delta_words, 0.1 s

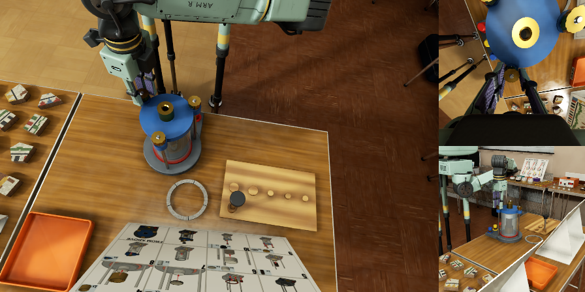R -139 475 351, 0 100 0, -36 0 -93, 27. Base. Camera 1457, 7 90 42, 100 -8 0

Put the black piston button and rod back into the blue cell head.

R right 0 cw 8 close 10 B500500500
